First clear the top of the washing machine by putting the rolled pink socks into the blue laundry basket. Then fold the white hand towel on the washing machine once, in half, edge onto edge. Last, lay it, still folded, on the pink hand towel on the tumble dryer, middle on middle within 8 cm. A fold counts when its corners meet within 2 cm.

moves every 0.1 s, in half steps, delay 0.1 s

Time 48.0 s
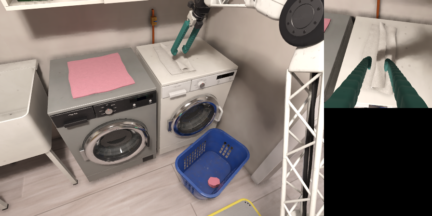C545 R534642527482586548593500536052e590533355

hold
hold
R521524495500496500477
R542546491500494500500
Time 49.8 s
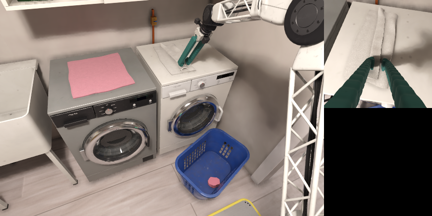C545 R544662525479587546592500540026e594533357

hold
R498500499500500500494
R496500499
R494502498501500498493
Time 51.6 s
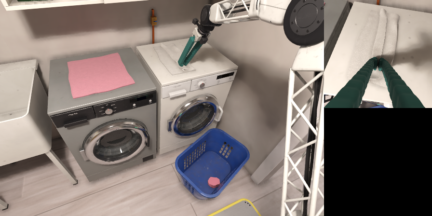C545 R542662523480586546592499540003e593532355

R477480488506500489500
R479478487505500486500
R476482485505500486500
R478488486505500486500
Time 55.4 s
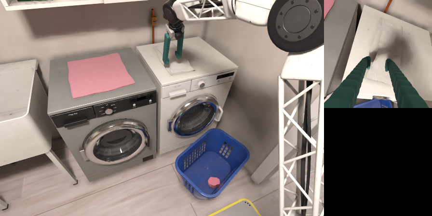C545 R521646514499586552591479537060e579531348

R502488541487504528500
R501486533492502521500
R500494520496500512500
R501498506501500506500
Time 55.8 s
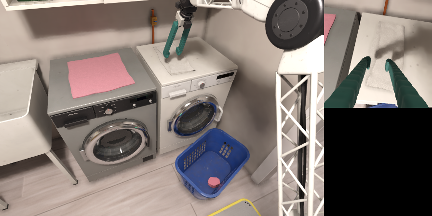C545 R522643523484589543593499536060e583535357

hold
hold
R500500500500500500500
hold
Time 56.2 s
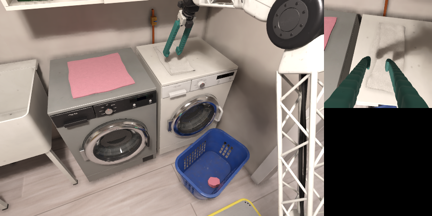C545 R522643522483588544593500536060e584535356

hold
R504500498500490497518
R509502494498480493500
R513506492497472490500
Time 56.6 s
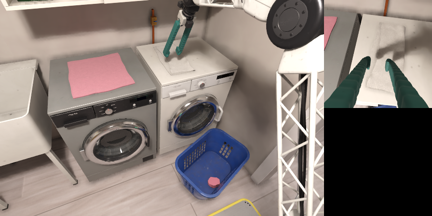C545 R523643522482589542591498542060e584535357

R513506489496468489500
R515508489496466489500
R516508492496466489500
R516508492497466488500
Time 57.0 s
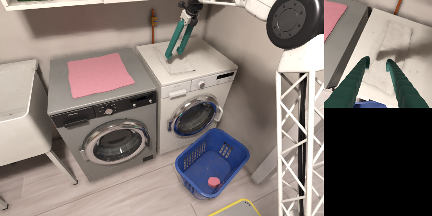C545 R525644520480591536580493560075e586537361

R515508489495464486500
R515506489494464488500
R517506490496466489500
R515508489496466489500
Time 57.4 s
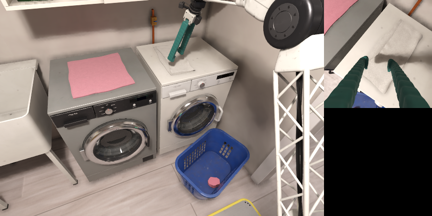C545 R528646518480594528561489579078e587539366

R514508488497466488500
R514508491495464486500
R515504489495464486500
R516508492494466488500
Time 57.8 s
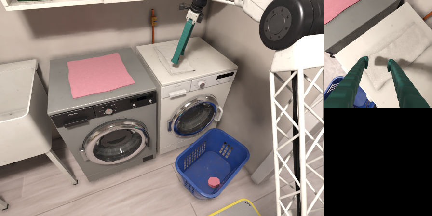C545 R532647516482596521537487592078e586543371

R515508489496466489500
R517508490497466488500
R517506490497464488500
R513510492495464486500
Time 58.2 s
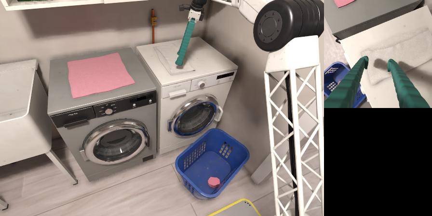C545 R536649514486598514508487599078e585546375

R513510492495466486500
R510510493497468488500
R510510493496468489500
R509516492496474492500
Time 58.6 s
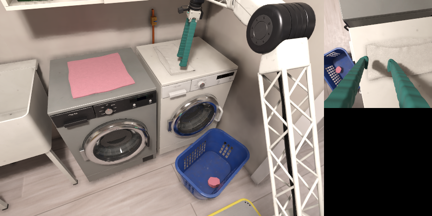C545 R538650512491599509486489598078e583550380

R510522493498482493500
R509532494
R505548496
R503548500
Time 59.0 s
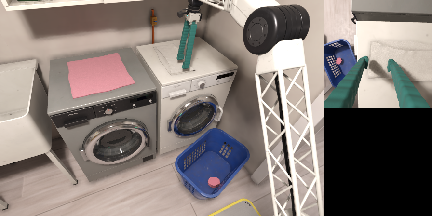C545 R540657511494600507474492596078e583551380

R501538498
R500522500500500500500
hold
hold
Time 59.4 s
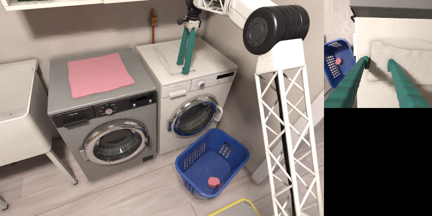C545 R540664511494600507475492596078e583551381

hold
R500500500
R500502500
R500504500
R500504500
R500504500
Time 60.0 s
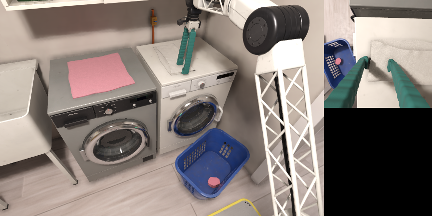C545 R540664511494600507475492596078e583551381

R500506500
R500506500
R499504502500500500485
hold
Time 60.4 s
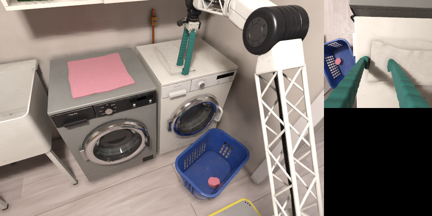C545 R540665511494600507475492596078e582551381

R500502500
hold
hold
hold
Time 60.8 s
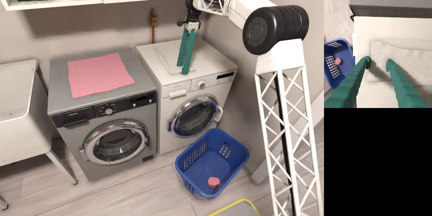C545 R540665511494600507475492596063e582551381

R500504500
hold
R500506500
hold
R499506502500500500490
R496506509500500500490
R494504515500500500490
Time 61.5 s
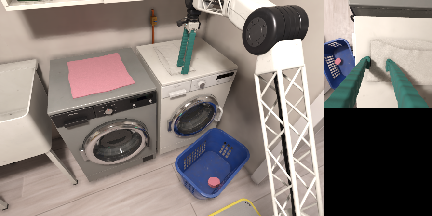C545 R540665512494600507475492596064e582552382

R494506518
R495504516500500500490
R494504518500500500490
R494504518500500500490
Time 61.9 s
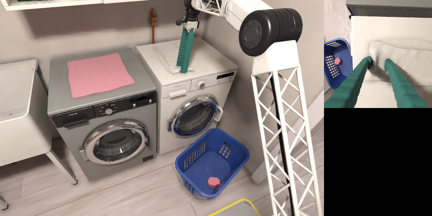C545 R539665515495600507475492596053e581555385

R495504516500500500490
R495506516500500500490
R495506516500500500490
R497504515499500502490
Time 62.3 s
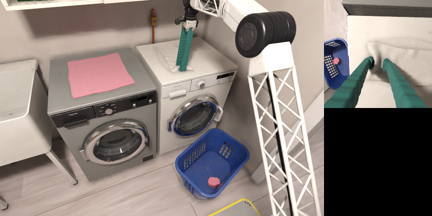C545 R538665518495600507475492596035e580558388

R498506509499500502490
R499506502500500500490
R500506497500500500490
R501506498498500499490
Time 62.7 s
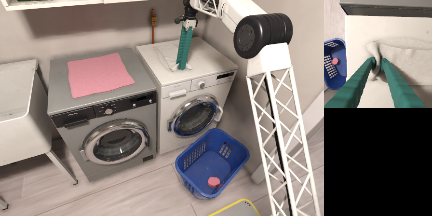C545 R537665520494600508475491596015e580559388

R501506498498500499492
R500508500497500500494
R501506498497500500495
R501508498498500499495
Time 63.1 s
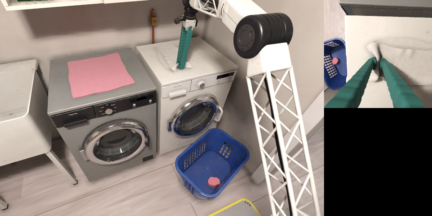C545 R537665520494600507475492596009e580559389

hold
hold
hold
R497484500502502501500
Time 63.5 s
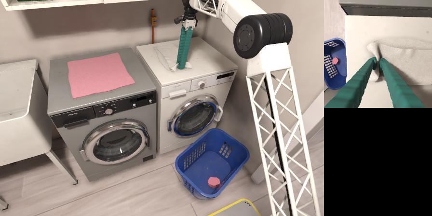C545 R537665520495600507475492596008e580559389

R494466501503504502500
R490444503505506504500
R489432504505508504500
R489426504506510505500
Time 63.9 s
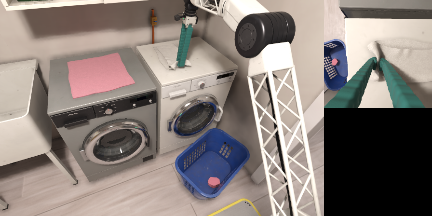C545 R536657520493599510478489597008e580556386

R490438503505508504500
R494462501503504502500
R499488502502502501500
hold
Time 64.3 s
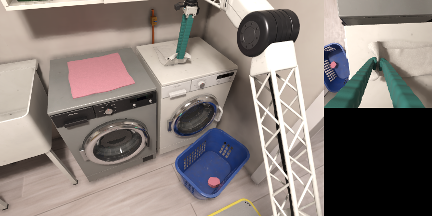C545 R534646520492599513483486597008e580555384

hold
hold
hold
hold
R491478498503506502500
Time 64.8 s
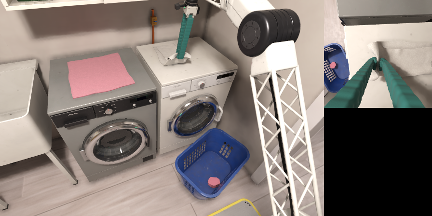C545 R534646521491599513484485598008e580555384

R482456497507514508500
R475432494509518512500
R469424492509522514500
R464424488508528516500
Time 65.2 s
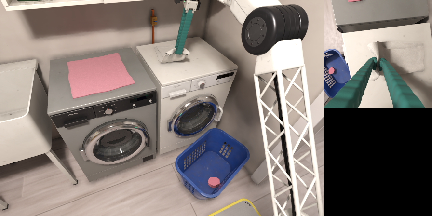C545 R529634520487597519496480598007e581549377

R463430486509532514500
R463440486508534513500
R462438484509534512500
R462440484509536512500
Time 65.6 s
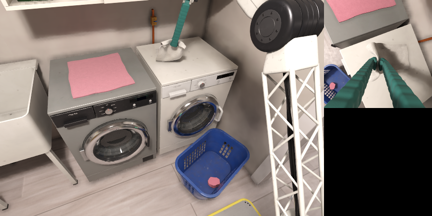C545 R520619516484594530525475594007e581542367

R457440484509536512500
R449444485509536512500
R439450485506534512500
R421452486503532512500
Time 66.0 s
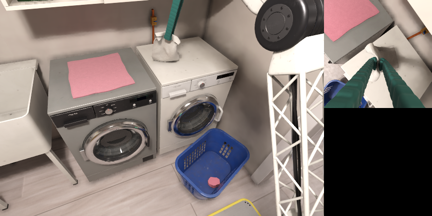C545 R511609513485591538547473584007e577537358

R406456490502530514500
R396464493501528516500
R394468492501526516500
R392478492500526517500
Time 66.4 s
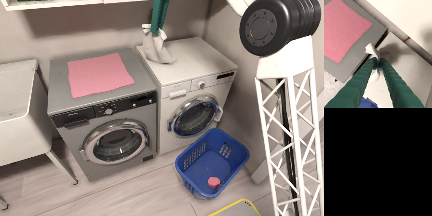C545 R487600511485590541568479570007e566541360

R394480489501524516500
R401486487502518514500
R401490482503512512500
R407494478503510512500
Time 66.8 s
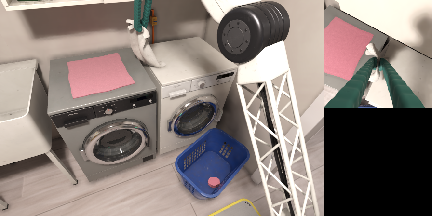C545 R466597507483588544578484561007e554546361

R408498477504508511500
R409498472504508511500
R407502471502510511500
R409510475502510511500
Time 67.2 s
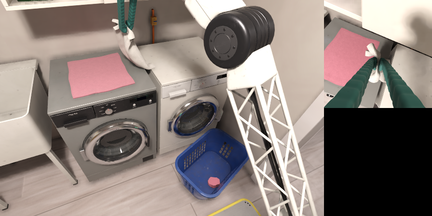C545 R449597502481586547582488556007e545549358

R409520478503508510500
R413530480504506508500
R419540482501502506500
R423552486
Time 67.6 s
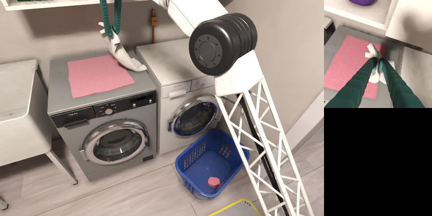C545 R430603498479585549585491552007e536553356

R428560489
R428562489499500502500
R433564490
R433564490
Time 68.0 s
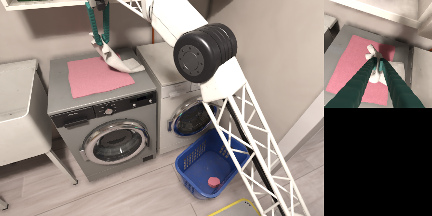C545 R416617496479585548585491552007e526560358

R435558487498498503500
R438558487
R439554488499500504500
R437552484499500504500
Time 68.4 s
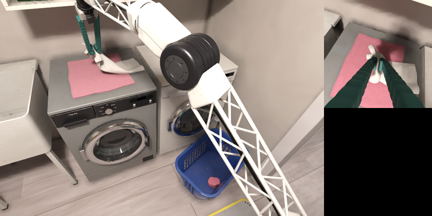C545 R400630493478585547585493552007e518567359

R441552486499498504500
R441552486499498504500
R442548485499498504500
R446542485499498504500
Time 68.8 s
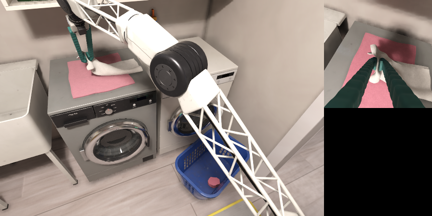C545 R390640490476585547585495553007e511573359

R454538488499500504500
R457532488498500506500
R458532486496498505500
R458532486
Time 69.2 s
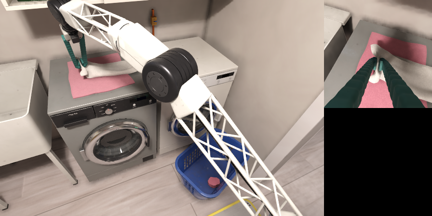C545 R379649487474585545584498554007e506578359

R459534488498498503500
R466524490
R475522494498500503500
R480520493
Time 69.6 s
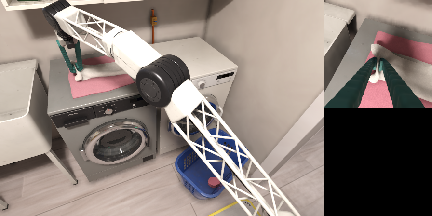C545 R373654485473586544584499554007e501584360

R488516496
hold
R498504499
hold
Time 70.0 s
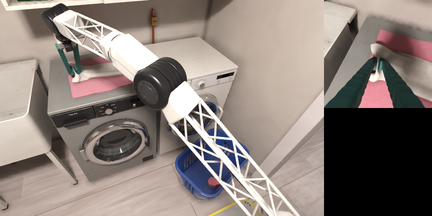C545 R371656484472586544584500554007e501585360

hold
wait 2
R500500500500500500519
hold
hold
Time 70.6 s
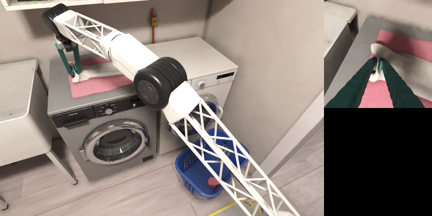C545 R371656484473586544584499554009e501585360

R500498500
hold
hold
hold
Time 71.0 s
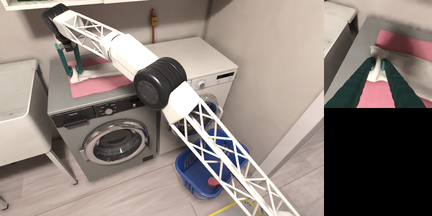C545 R371656484472586544584500554026e500585360

hold
R497498498500500500518
R492498494
R487500491500500500536
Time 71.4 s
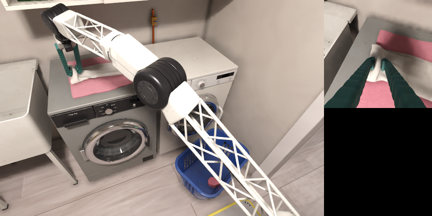C545 R370656483472586544584500554026e500585360

R484500491
R483500490500500500540
R484500488500500500540
R484498488500500500540
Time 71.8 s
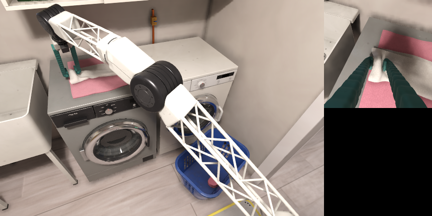C545 R366656481473586544584499554048e497588359

R484498491
R488502493
R490498493
R496484492
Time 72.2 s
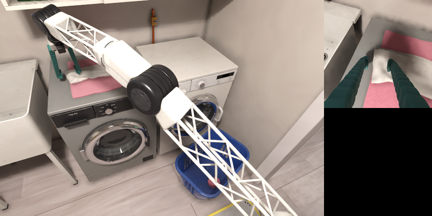C545 R364656479473586544584499554079e494591359

R502462491
R508434489
R513416485
R527414490502502501540
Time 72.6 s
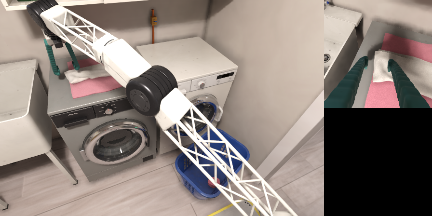C545 R365644477472586544584500554079e494592359

R546424502504506501540
R562434513506508502540
R570460527508512503540
R580476534509514504540
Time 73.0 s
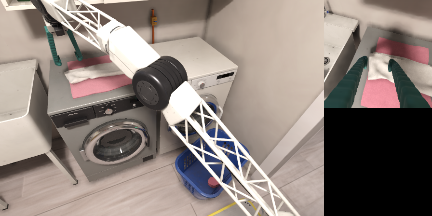C545 R376631480474583549587499549092e504576354

R582486538510514507540
R589488541511516506540
R585488540509514504540
R572492533508512503500
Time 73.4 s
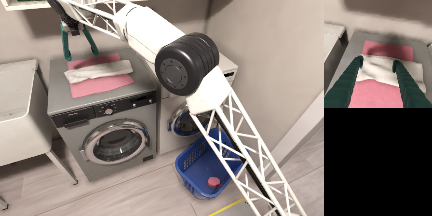C545 R394629488475578557592500540128e520558347

R553494526506510502500
R523498509
hold
R500498500
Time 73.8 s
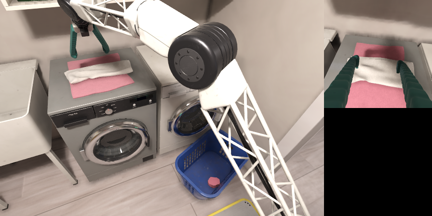C545 R400628491476576560593500536150e524554346

hold
hold
hold
R519512519498500499460
R538524540497500500460
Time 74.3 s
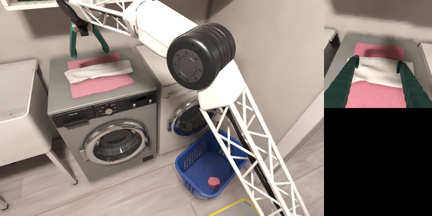C545 R401628491477576560593500536150e524555347

R555534560497500500460
R562534568497500500500
R565540570497500498500
R568544573497500498460
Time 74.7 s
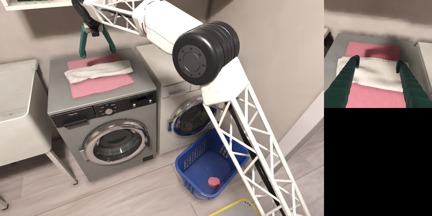C545 R412635504477578558593501536140e530556355

R568542573497500498460
R567542574498502499460
R564542572498502499460
R565538570498500499460
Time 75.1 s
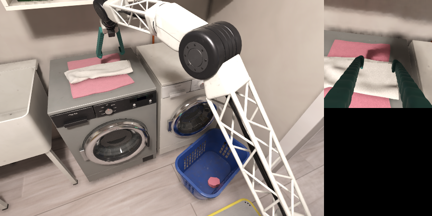C545 R426644520478580557593500536104e535559365

R558534563498500499460
R549534551498500499460
R534534535498502499462
R519536521
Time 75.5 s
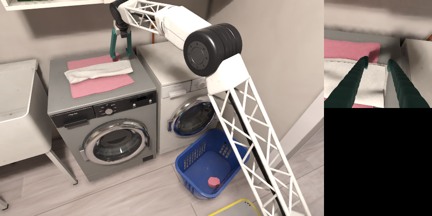C545 R437652532478581555593500536068e538563372

R507540508
R503538502
R500524500
hold
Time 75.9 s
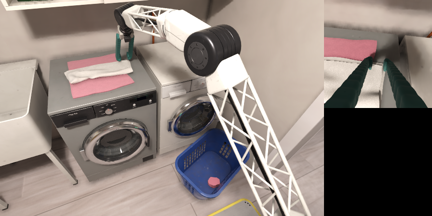C545 R439660534479581555594500535044e538564373

hold
hold
hold
R500502500
R500506500
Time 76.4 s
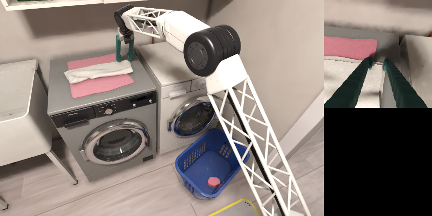C545 R439660534479581555594500535044e538564373

R500508500
R503508500
R503510500
R500510500
